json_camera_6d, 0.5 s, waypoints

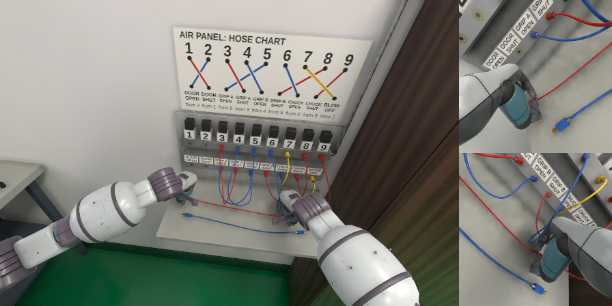R 224 243 813, 12 72 68, -5 -68 73, 0, tips 25 44 133, 27 72 135, 9 54 84. L -176 178 862, -18 68 71, -30 65 -70, 0, tips 25 -44 133, 27 -72 136, 9 -54 85. Base. Camera 708, 4 -78 -63
{"right": {"position": [0.224, 0.243, 0.813], "rotation": [-0.991, 0.123, 0.044, -0.051, -0.678, 0.733], "gripper": 0.000, "thumb": [0.025, 0.044, 0.133], "index": [0.027, 0.072, 0.135], "middle": [0.009, 0.054, 0.084]}, "left": {"position": [-0.176, 0.178, 0.862], "rotation": [0.938, 0.337, -0.085, -0.296, 0.646, -0.703], "gripper": 0.000, "thumb": [0.025, -0.044, 0.133], "index": [0.027, -0.072, 0.136], "middle": [0.009, -0.054, 0.085]}, "base": [0.000, 0.000, 0.000]}

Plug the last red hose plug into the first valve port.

{"right": {"position": [0.224, 0.242, 0.813], "rotation": [-0.991, 0.123, 0.045, -0.051, -0.678, 0.733], "gripper": 0.000, "thumb": [0.025, 0.046, 0.132], "index": [0.027, 0.069, 0.134], "middle": [0.009, 0.055, 0.081]}, "left": {"position": [-0.177, 0.177, 0.863], "rotation": [0.938, 0.337, -0.085, -0.296, 0.646, -0.704], "gripper": 0.000, "thumb": [0.026, -0.052, 0.129], "index": [0.028, -0.063, 0.131], "middle": [0.009, -0.055, 0.080]}, "base": [0.000, 0.000, 0.000]}
